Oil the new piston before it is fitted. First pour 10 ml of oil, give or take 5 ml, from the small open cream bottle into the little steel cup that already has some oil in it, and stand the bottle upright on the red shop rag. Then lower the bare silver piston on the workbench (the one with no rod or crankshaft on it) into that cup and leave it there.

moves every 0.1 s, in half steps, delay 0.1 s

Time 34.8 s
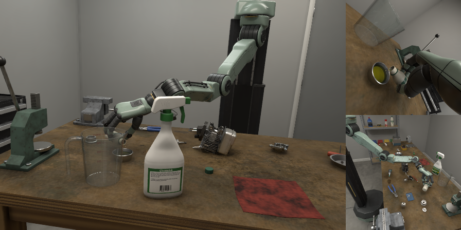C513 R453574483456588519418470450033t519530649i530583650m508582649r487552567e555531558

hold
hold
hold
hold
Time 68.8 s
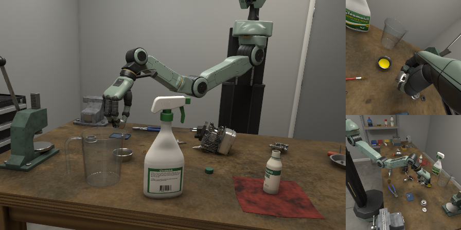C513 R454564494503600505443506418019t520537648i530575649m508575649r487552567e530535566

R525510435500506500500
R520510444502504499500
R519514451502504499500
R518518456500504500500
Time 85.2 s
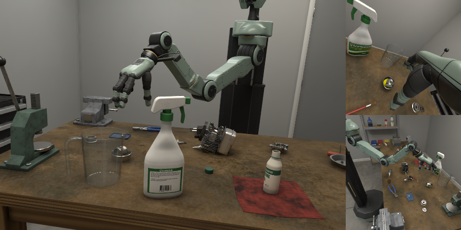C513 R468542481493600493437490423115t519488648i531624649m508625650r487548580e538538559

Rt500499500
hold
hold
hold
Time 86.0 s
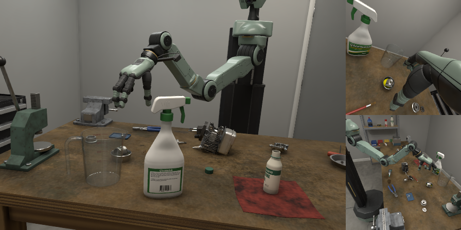C513 R468542481493600493437490423115t519487647i531625649m508625650r487548580e538538559

hold
hold
hold
hold
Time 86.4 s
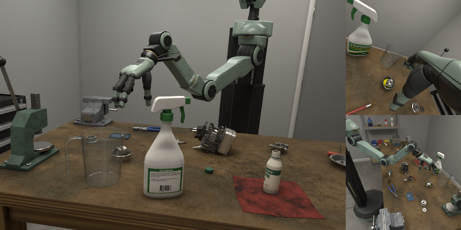C513 R468542481493600493437490423115t519487647i531625649m508625650r487548580e538538559

done
